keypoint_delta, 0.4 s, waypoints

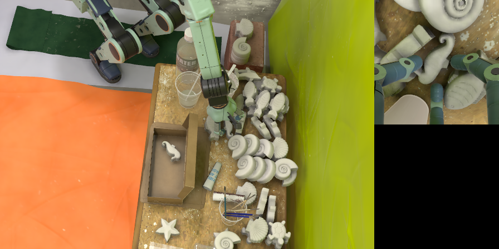R 216 1670 895, 24 97 1, -97 24 -8, 42, tips 0 -29 147, 25 14 147, -25 15 147. Camera 1697, 5 88 47, 100 -5 0

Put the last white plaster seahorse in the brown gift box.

R500508500496502499505500500t500500500i500500500m500500500
